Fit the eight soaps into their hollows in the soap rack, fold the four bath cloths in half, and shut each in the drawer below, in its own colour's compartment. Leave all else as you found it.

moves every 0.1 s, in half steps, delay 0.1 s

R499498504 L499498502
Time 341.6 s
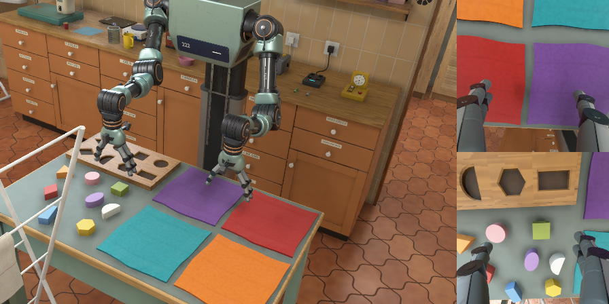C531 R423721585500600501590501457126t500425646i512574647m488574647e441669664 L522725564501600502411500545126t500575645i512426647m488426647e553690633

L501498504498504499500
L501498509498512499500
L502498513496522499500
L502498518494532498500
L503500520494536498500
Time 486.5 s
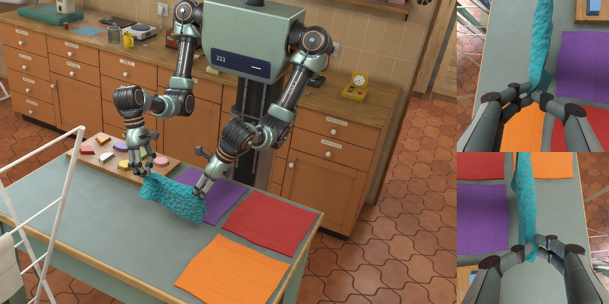C531 R455706556528592472453488413001t500492642i512509645m488512645e472683635 L499707532462592504540512591000t500506642i512491645m488494644e554684595

R513528528 L513524528501498509500
R507536515497500497500 L509530516501498504500
R500540500500500500500 L502536501
R493542489503500503500 L495540490501502498500
R488540479506498506500 L489540483500502494500
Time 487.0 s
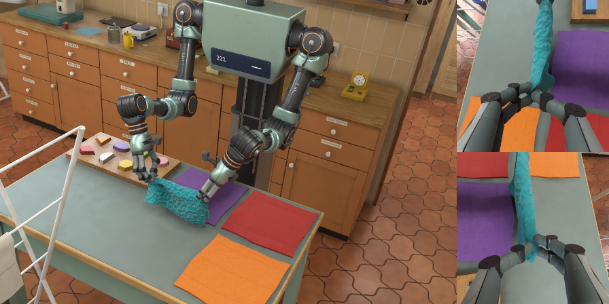C531 R457715560531590468452486413001t500492642i512509645m488512645e474688645 L501716536457590505539514591000t500506641i512491645m488494644e561689602

R487536472508498507500 L487536478499502491500
R487532470510498508500 L485530476500502489500
R487532470514496509500 L485530476501502485500
R489530473517496511500 L486530474500502481500
R489530471521498514500 L484530473501504479500
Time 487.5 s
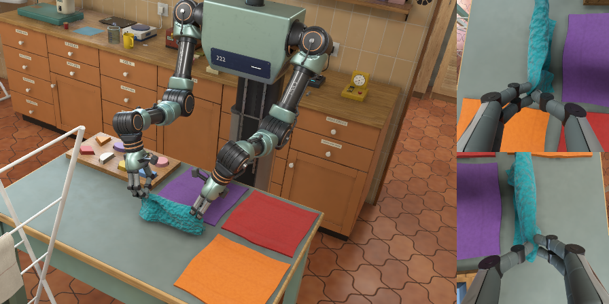C531 R453726552525595480455493411001t500492642i512509645m488512645e472684637 L498726529467594507542508590000t500506642i512491645m488494644e556685596

R489526471517498519500 L484528473500504481500
R488524468512500521500 L486530474496502482500
R486524469509500522500 L488530474492500482500
R486526469507500522500 L486530474491500484500
R484528469502500518500 L483528475489500483500
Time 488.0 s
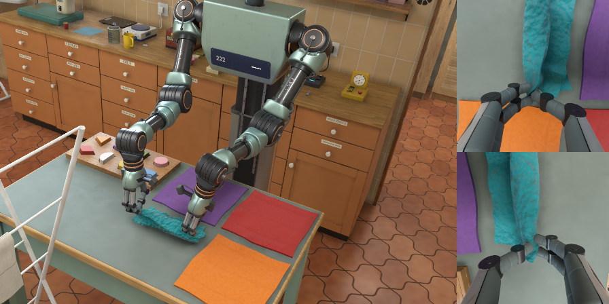C531 R449734543508599493457497410001t500492642i512509645m488512645e471674624 L494735521485599505545503589000t500506642i512491645m488494644e548677587

R484526467498500516500 L483528475487500483500t500479487
R487520472495500513500m500479490 L485522476486500486500
R489514477491500507500 L488514481488500492500
R491508484492500504500i500480490 L492508487491498497500
R493504491495500502500 L495504490492500499500
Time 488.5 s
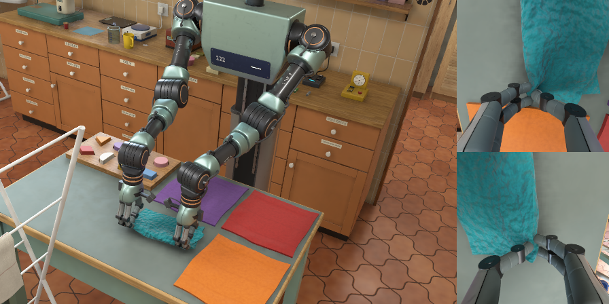C531 R445740535497599490458490410001t500492642i512509645m488512645e468666616 L490742514497600495545506589000t500506642i512491645m488494644e541667581

R496500494495500502500 L498502495494500500500
hold
hold
hold
R502492505i500481490m500480490 L501490503t500479488m500516492
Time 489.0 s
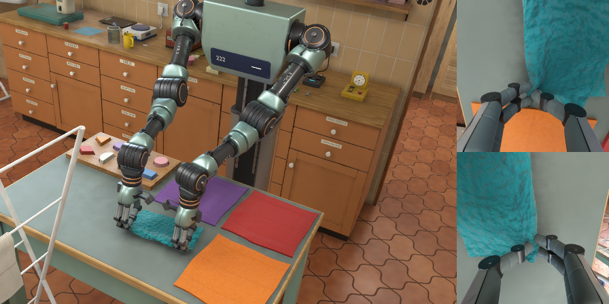C531 R444741533496599488458487410001t500492642i512509645m488512645e467664615 L489743513498600491545509589000t500506642i512491645m488494644e540666580

R502484505t500512493i500490495m500489495 L501484503t500490494i500510495m500507496
R504476508503500499500t500491501i500509500m500507500 L503476503502500501500t500511502i500491501m500488502
R507470511503500497500t500475503i500523501m500520501 L506470506504500501500t500526504i500478502m500475503
R510466519506500496500t500472503i500525501m500522501 L507466509507500505500t500529504i500475502m500473503
R513464524508500496500t500479502i500519501 L510466512509500505500i500481501
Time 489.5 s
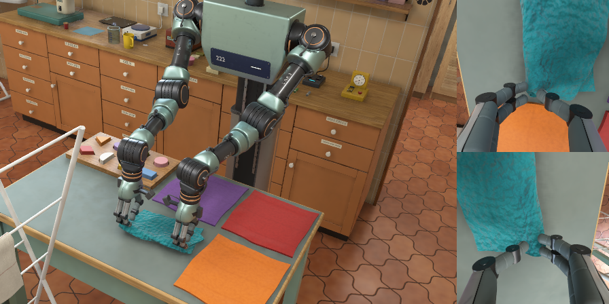C531 R445736535497599490457490410025t500479644i512521646m488522646e468666616 L490737513497600493545508589024t500520645i512480646m488480646e540667581

R512468521506500496500t500492501i500508501m500508501 L510466512509500505500t500509500i500492500m500492500
R510474520506500494500m500502500 L507468511509500505500t500502500
R507478515506500496500 L505476510507500505500
R505482510505500498500i500499500 L504484508505500504500
L502490505
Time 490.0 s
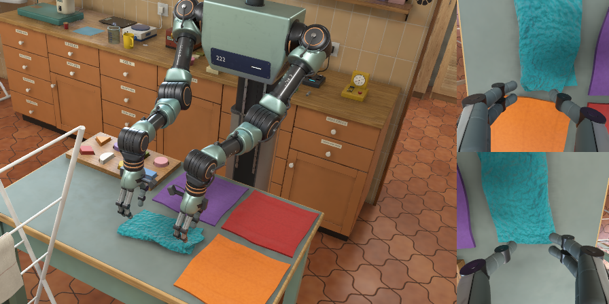C531 R447729539501600496457496410051t500465646i512534647m488533646e471669618 L491730516492600500545503589050t500535646i512467647m488467647e543670582

hold
hold
hold
B498501500
B492504500
R501496504 B483507500
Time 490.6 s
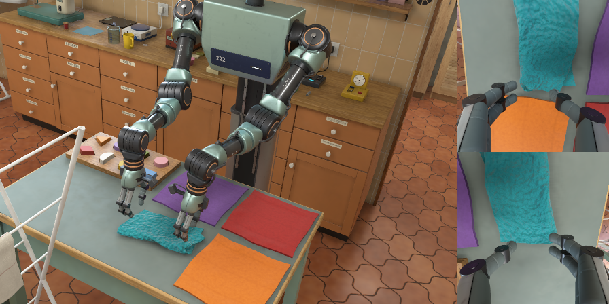C531 R448728540502600497457498410050t500465646i512533647m488533646e471669618 L491730516491600501545503589050t500534646i512467647m488467647e543670582

B474511500
B465515500
B459519500
B452522500
L504498501 B447523501
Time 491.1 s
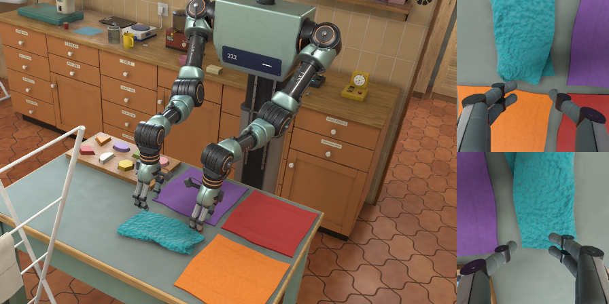C531 R460728551502600496457497410050t500465646i512533647m488533646e484669629 L504730527491600501545503589050t500534646i512467647m488467647e556671593

B444524501
B441526500
B439527500
B438527500
B439527500
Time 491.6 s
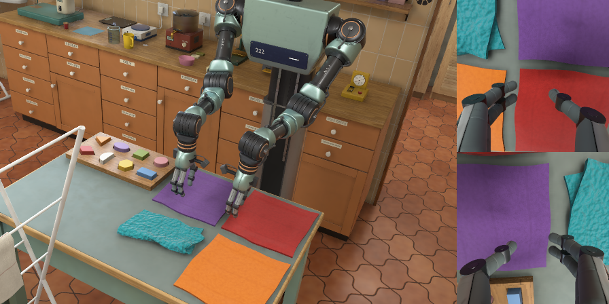C531 R487728573501600497457497410050t500465646i512533647m488533646e510669651 L531730549491600501545503589050t500534646i512467647m488467647e583670615

B441526500
B445524501
B449523501
B455520500
B463516500
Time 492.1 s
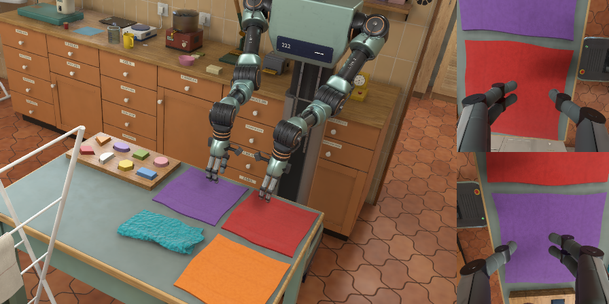C531 R514728594501600496457497410050t500465646i512533647m488533646e537668673 L558729571491600501544503590050t500534646i512467647m488467647e609670637

B471513500
B479510500
B488506500
hold
hold
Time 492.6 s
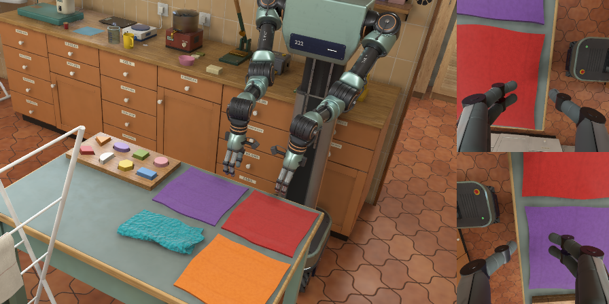C531 R527728605501600496457497410050t500465646i512533647m488533646e549668683 L571729581491600501544503589050t500534646i512467647m488467647e622670647

hold
hold
hold
hold
hold
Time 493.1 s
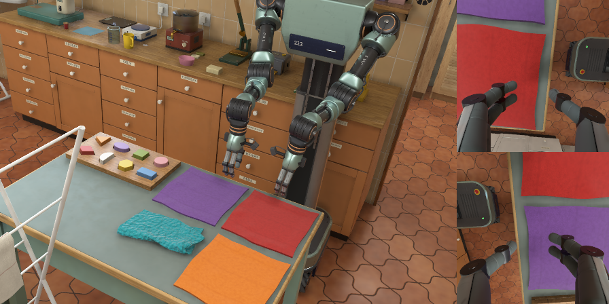C531 R526728604502600497457498410050t500465646i512533647m488533646e549669683 L570730580491600501544503590050t500534646i512467647m488467647e622670647

hold
hold
hold
R494498511499494502500t500497500i500503500m500503500
R486498521499486504500
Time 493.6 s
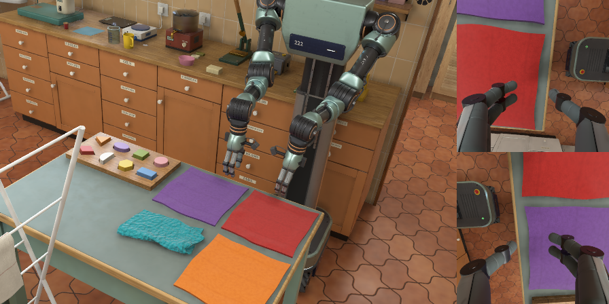C531 R526728604502600497457498410050t500465646i512533647m488533646e549669683 L570730581491600501545503589050t500534646i512467647m488467647e622670647

R477500530497478503500t500498500
R470502536496474505500
R461506543495468507500
R460506547495464507500
R465506551495464509500
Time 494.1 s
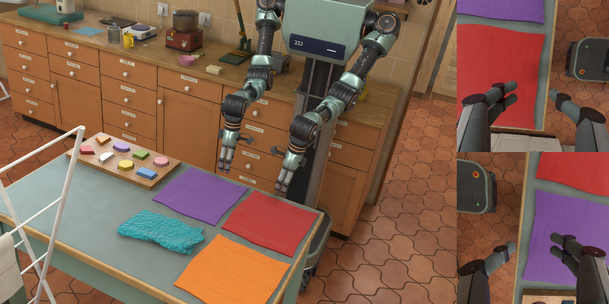C531 R519729612498600493478493403055t500463646i512536647m488536646e549676690 L570730581491600501545503589050t500534646i512467647m488467647e622670647

R474510550494464511500
R484514550494464511500
R489514549493466513500
R491514548491466514500
R491516550493464513500
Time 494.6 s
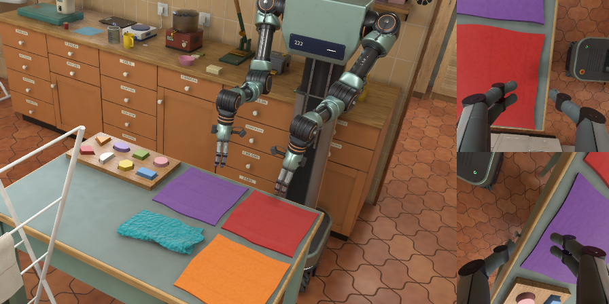C531 R512732625492599486512487402055t500463646i512536647m488536646e550686705 L570730581491600501545503590050t500534646i512467647m488467647e622670647

R489516549493464513500
R488516547492466512500
R491518543492468512500
R493524542493466514500
R497532537494466517500
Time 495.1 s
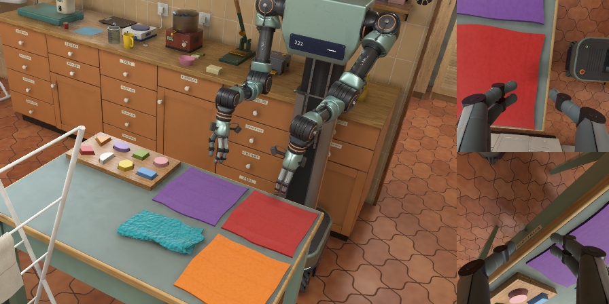C531 R509737637487596475545483413055t500463646i512536647m488536646e552693723 L570730581491600501545503589050t500534646i512467647m488467647e622670647

R501540532493468519500
R502542530493470519500
R502544530493468519500
R502544530493468519500
R503546529495468519500
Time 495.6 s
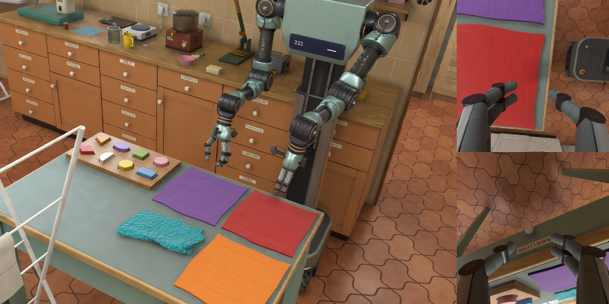C531 R508748646481591464573488432055t500463646i512536647m488536646e556695738 L570730581491600501545503589050t500534646i512467647m488467647e622670647

R501554520495470519500
R501560509496476518500
R500554506497482514500
R501538504497486509500
R501520503498492506500
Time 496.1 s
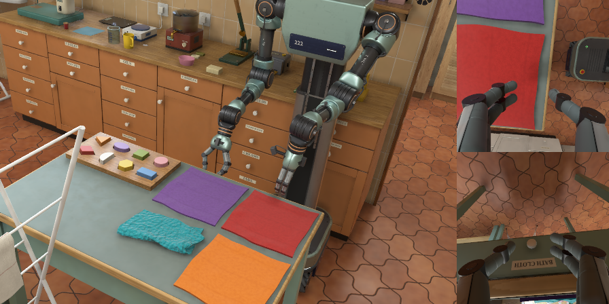C531 R508763650477586456588500453055t500463646i512536647m488536646e557695745 L570730581491600501545503589050t500534646i512467647m488467647e622670647

R501504503
hold
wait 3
R500498500
R501498498
hold
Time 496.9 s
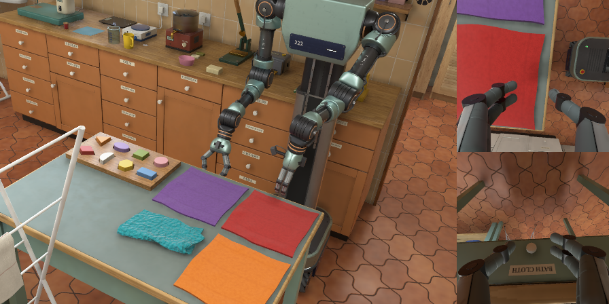C531 R508765650476585454590501456055t500463646i512536647m488536646e557695746 L570730581491600501545503589050t500534646i512467647m488467647e622670647

hold
hold
R498500495
R493502489
R487504483
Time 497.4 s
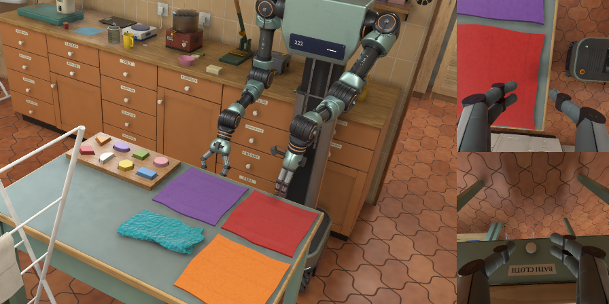C531 R508766649476585454590501456055t500463646i512536647m488536646e556695745 L570730581491600501545503589050t500534646i512467647m488467647e622670647

R483506477
R479506471
R479508471
R479512469
R480514472
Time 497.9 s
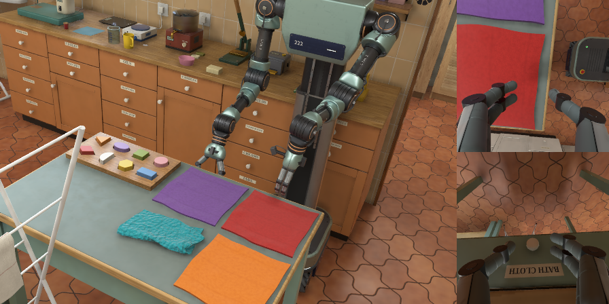C531 R502768641476586454590501456055t500463646i512536647m488536646e551695737 L570730581491600501545503590050t500534646i512467647m488467647e622670647

R485516476
R490516480
R493512483
R496506488
R500502494
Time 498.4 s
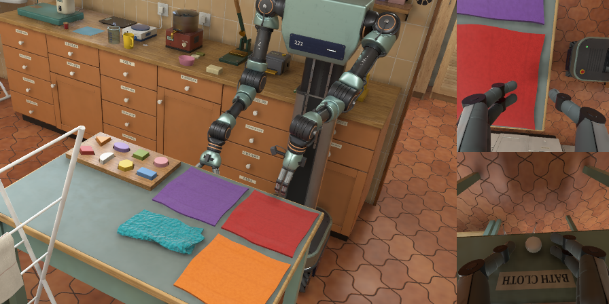C531 R498773635476585454590501456055t500463646i512536647m488536646e547693728 L570730581491600501545503589050t500534646i512467647m488467647e622670647

hold
hold
hold
Rt500505500i500495500m500495500
hold
Rt500505500i500495500
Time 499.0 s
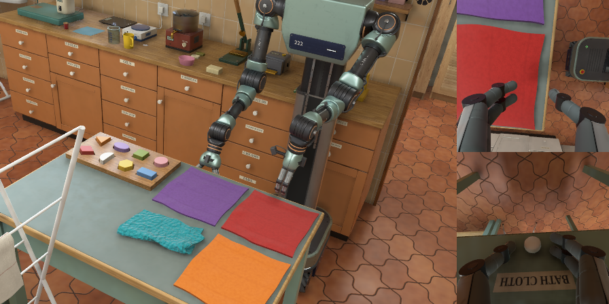C531 R499773634476585454590501456052t500465646i512534647m488534646e546693727 L570730581491600501545503589050t500534646i512467647m488467647e622670647

Rt500505500i500495500m500495500
Rt500506500i500495500m500495500
Rt500506500i500495500
Rt500506500i500495500m500495500
Rt500506500i500495500m500495500
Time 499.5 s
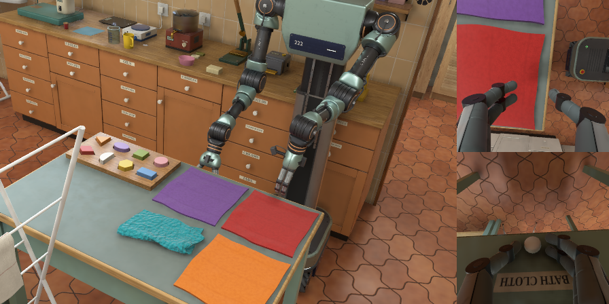C531 R499773634476585454590501456037t500473646i512527647m488527646e546693727 L570730581491600501545503589050t500534646i512467647m488467647e622670647

Rt500506500i500495500
Rt500506500i500495500m500496500
Rt500503500i500495500m500496500
Rt500500499i500495500m500496500
R502498501i500495500m500496500
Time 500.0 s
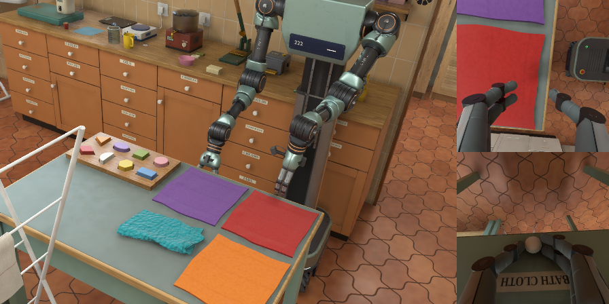C531 R498773634476585454590501456024t500479646i512520647m488521646e546693727 L570730581491600501545503589050t500534646i512467647m488467647e622670647

Ri500495500m500496500
Ri500495500m500496500
Ri500500499m500496500
Ri500501499m500496500
Rt500500501m500496500
Rm500496500
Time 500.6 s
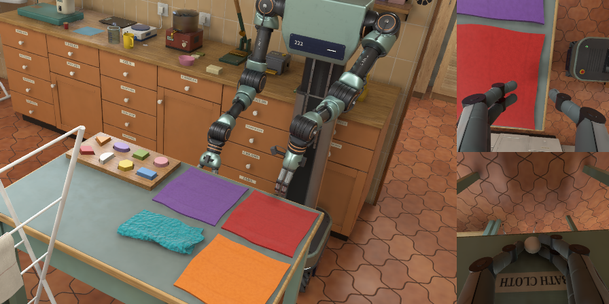C531 R499773634476586454590501456021t500478645i512517647m488515646e546693727 L570730581491600501544503590050t500534646i512467647m488467647e622670647

Rm500496500
Rt500500499m500496500
R502498505t500500499m500498500
R504498508t500513496i500493498m500493497
R507498515t500522492i500486495m500486494
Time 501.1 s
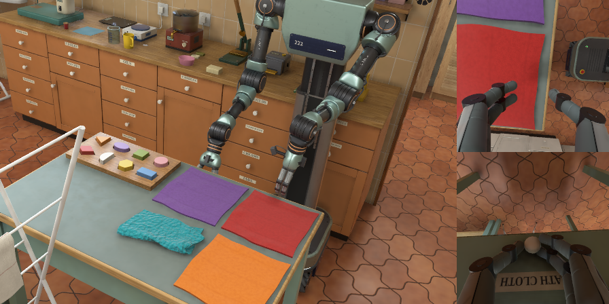C531 R499773634476585454590501456020t500478645i512518646m488511647e546693727 L570730581491600501545503590050t500534646i512467647m488467647e622670647

R512498521i500486495m500486493
R515500529t500520491i500487495m500481491
R521502537t500522489i500488495m500477488
R525502543t500525487i500486494m500475486
R525502547t500527486i500483493m500473485
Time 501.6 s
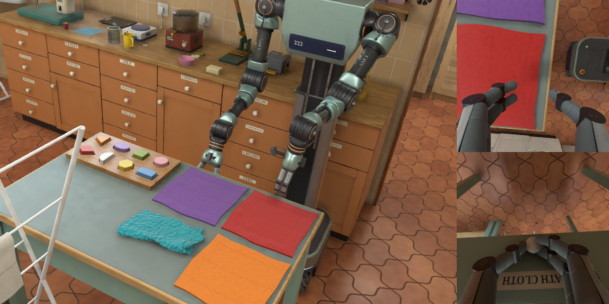C531 R501773639476585453590501456012t500483644i512512645m488512647e549694732 L570730580491600501544503590050t500534646i512467647m488467647e622670647

R527502550
R527502550
R526502552
R528502553
R528504553
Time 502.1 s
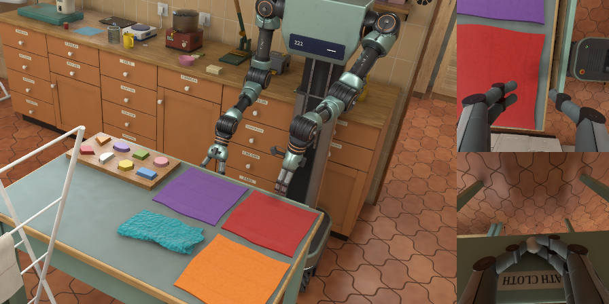C531 R506773649476585453590501456011t500484644i512512645m488512647e554695743 L570730581491600501545503589050t500534646i512467647m488467647e622670647

R529504551
R529504549
R529504549
R529504549
R529504551i500484493m500472484
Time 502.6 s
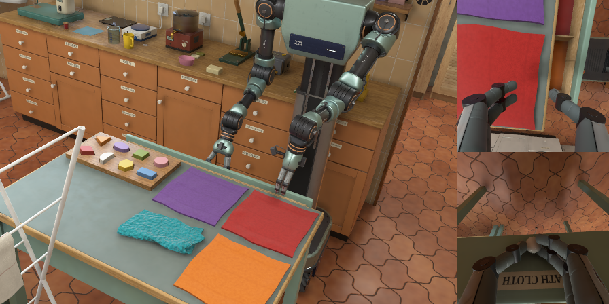C531 R511773660476585453590501456011t500483644i512512645m488512647e559694754 L570730581491600501545503589050t500534646i512467647m488467647e622670647

R529504551
R529504551
R529504549
R526502546
R524502539
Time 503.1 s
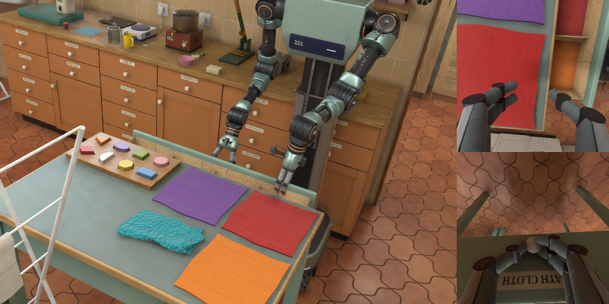C531 R518773672476585453590501456011t500483644i512512645m488512647e564692764 L570730581491600501545503589050t500534646i512467647m488467647e622670647

R520504533
R518502528
R517502525
R513502517
hold
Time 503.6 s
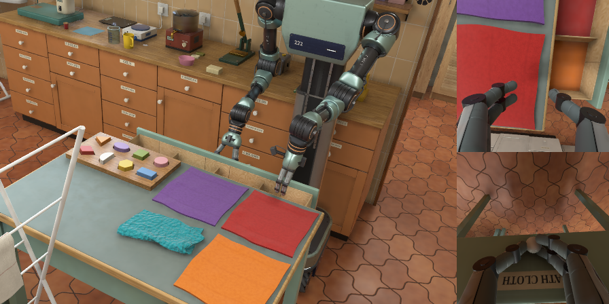C531 R520773678476585453590501456011t500483644i512512645m488512647e567690769 L570730581491600501545503590050t500534646i512467647m488467647e622670647

hold
R510502512
R511502517
R513502522
R515502522
R518502528
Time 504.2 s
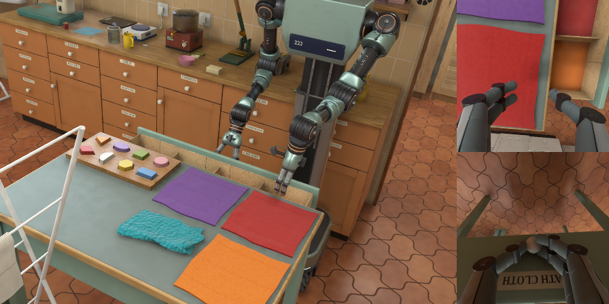C531 R521773679476585454590501456011t500483644i512512645m488512647e568689771 L570730581491600501544503590050t500534646i512467647m488467647e622670647

R519502530
R520502533t500526486i500485493m500471483
R520502533
R521502531
R521502531
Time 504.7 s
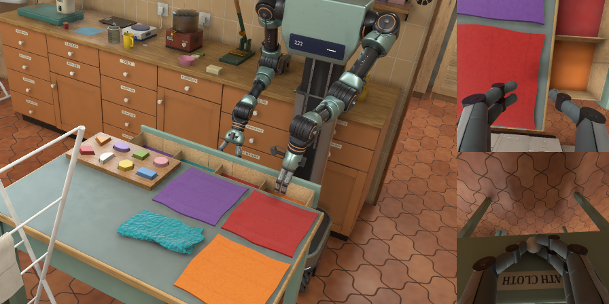C531 R524773684476585453590501456011t500483644i512512645m488512647e570687775 L570730581491600501545503590050t500534646i512467647m488467647e622670647

R521502531
R521502531
R520502533
R520502533
R520502533
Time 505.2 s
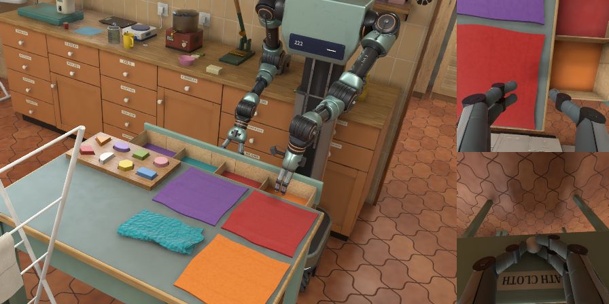C531 R527773691476585453590501456011t500483644i512512645m488512647e572684780 L570730581491600501545503589050t500534646i512467647m488467647e622670647

R520502533
R522502533
R520502533
R520502533
R521502531
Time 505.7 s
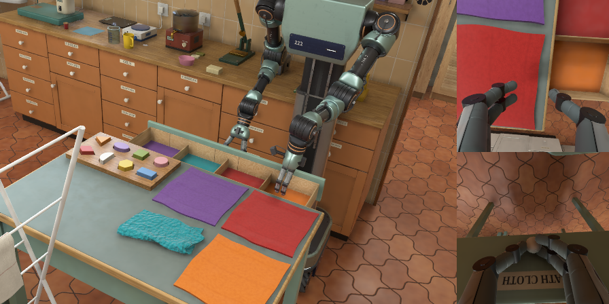C531 R530773697476585453590501456011t500483644i512512645m488512647e574681784 L570730581491600501545503589050t500534646i512467647m488467647e622670647

R522502533
R520502533
R520502533
R520502533
R519502530i500486494m500471482
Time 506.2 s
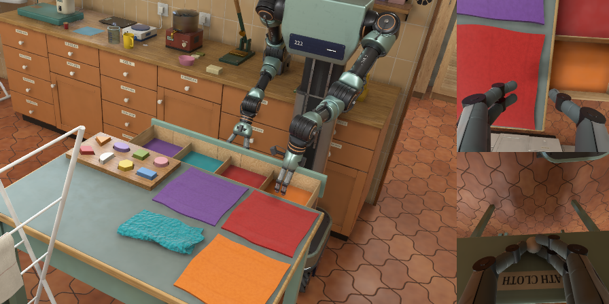C531 R534773704476585453590501456011t500483644i512512645m488512647e577677789 L570730581491600501545503590050t500534646i512467647m488467647e622670647

R516502527
R514502520
R511502517
R510502514
hold
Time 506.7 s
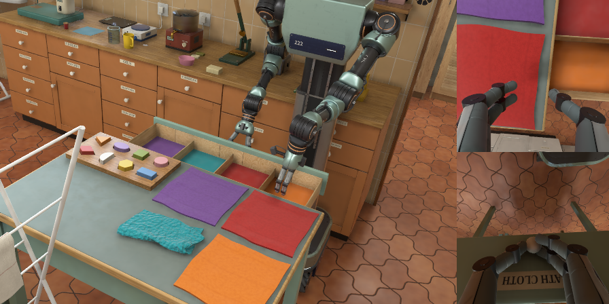C531 R536773707476585453590501456011t500483644i512512645m488512647e578675791 L570730581491600501545503590050t500534646i512467647m488467647e622670647

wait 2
R508502513
R511502517
R512502519
R513502522
R515502522
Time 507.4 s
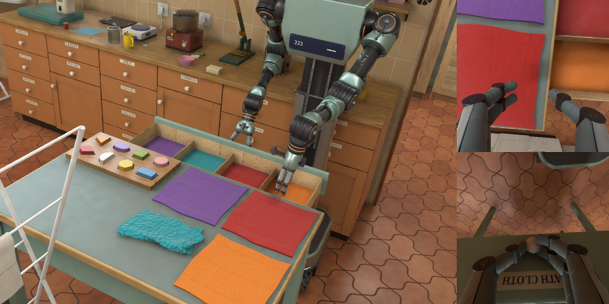C531 R536773709476585454590501456011t500483644i512512645m488512647e578674792 L570730581491600501545503590050t500534646i512467647m488467647e622670647

R515502522
R515502522
R515502522
R515502522
R515502522
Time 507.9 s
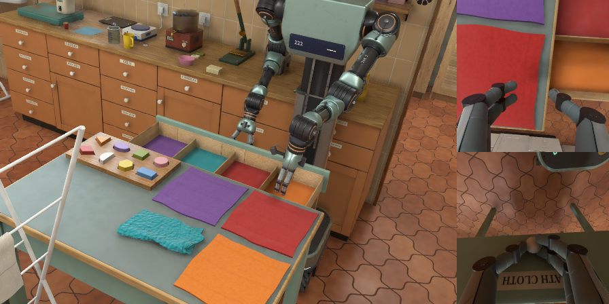C531 R538773712476585453590501456011t500483644i512512645m488512647e579672794 L570730581491600501545503589050t500534646i512467647m488467647e622670647

R515502524t500526487m500470481
R515502524
R514502520
R511502517
hold
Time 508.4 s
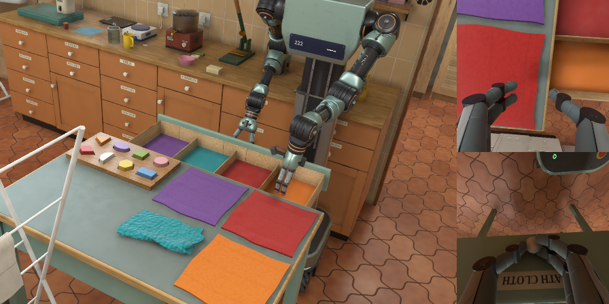C531 R540773716476585453590501456011t500483644i512512645m488511647e580670795 L570730581491600501545503589050t500534646i512467647m488467647e622670647

Ri500487495m500471482
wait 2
Rt500514494i500493497m500484492 Lt500497500i500502500m500502500
Rt500499500i500500499m500499500 Lt500487497i500510498m500510498
Rt500498500i500502500m500501500 Lt500496499i500503499m500503499
Rt500498500i500503500m500502500 Lt500485496i500512497m500512497
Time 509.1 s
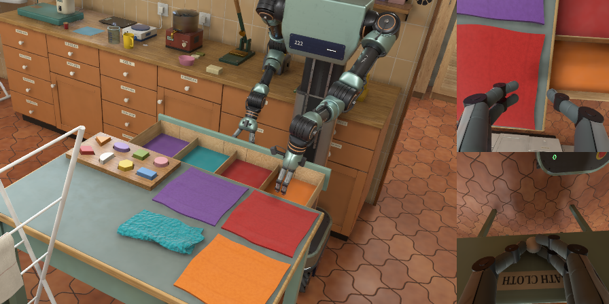C531 R540773716476585453590501456014t500482645i512512645m488513647e580670796 L570730581491600501545503590039t500528645i512472646m488472646e622670647

Rt500497500i500505501m500502499 Lt500504501i500498501m500498501
Rt500492500i500509501m500510499
Rt500487500i500513501m500516498
Rt500491501i500512501m500516498
Rt500496501m500508500
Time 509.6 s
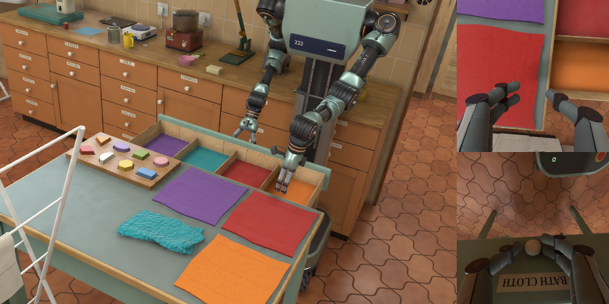C531 R541773717476585454590501456031t500474645i512521646m488523647e580670796 L570730581491600501545503589040t500529645i512472646m488472646e622670646

Rm500501500
R502492501t500501500m500497500
R503480503m500497500 L502496501
R504468506 L503494499
R506456508 L501494498
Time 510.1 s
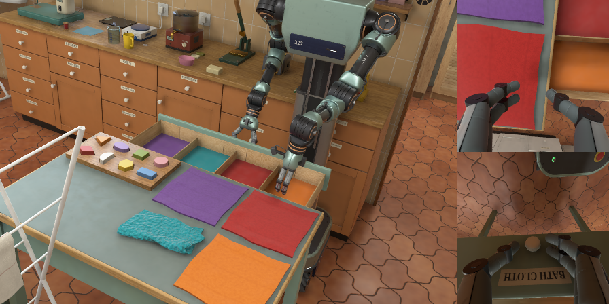C531 R541770717476586454590501456042t500470646i512528646m488529646e581668797 L570729581491600501545503589042t500530645i512471646m488471647e622670646

R505444510501506496500 L501494498499500497500
R504436506505514491500 L503492497
R500432500507520486500 L504490495
R497428497509524480500 L504490495
R494432487510528478500 L503490497499500497500
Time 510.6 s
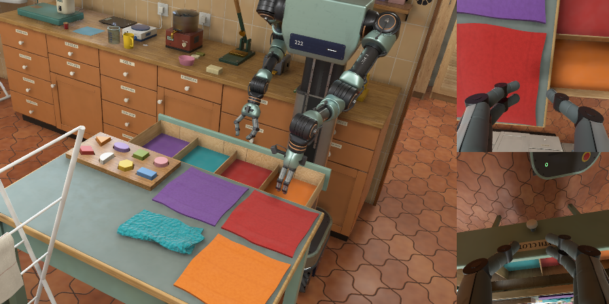C531 R542756719478589459585497447041t500470646i512528646m488529646e584661802 L571728579492600501545503589042t500530645i512471646m488471647e621669645

R490438473507530479500 L503488497
R484450456504532482500 L501488496499502497500
R479462441501534485500 L502490494
R473468433500534487500 L502490494
R469470432500534487500 L504490495501500498500
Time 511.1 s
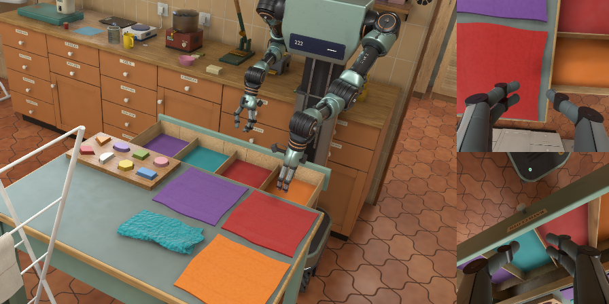C531 R538741710484594470565487425041t500470646i512528646m488529646e582668797 L571725578494600500545503589042t500530645i512471646m488471647e621667644

R469468433498536487500 L503490497499500497500
R471468434498536487500 L503490497
R474470436500534487500 L503488499
R473470433500536487500 L503488499499500497500
R476472432500534487500 L501490498
